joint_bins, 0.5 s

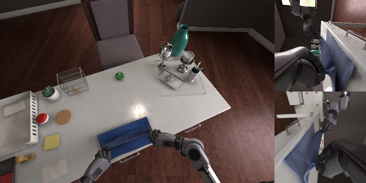R joints -40 9 135 66 -49 -120, 305 -142 831, 79 17 -59, -4 97 22, 0, tips 15 44 123, 21 58 126, 5 49 123, -12 43 56, -28 40 51. L joints -41 2 136 60 -50 -120, 305 135 831, 80 -10 -59, -4 97 -22, 0, tips 16 -43 122, 22 -59 125, 5 -56 124, -12 -43 56, -28 -40 51. Torso joints 450. Base. Head -20 62. Camera 220 -22 1544, 44 -16 -88, -34 -94 0

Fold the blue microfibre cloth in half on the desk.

117 132 117 152 144 93 0 128 129 128 128 128 128 128 128 128 128 128 128 128 128 128 118 136 116 157 147 93 0 128 128 128 128 128 128 128 128 128 128 128 128 128 128 128 128 128 128 128 128 128
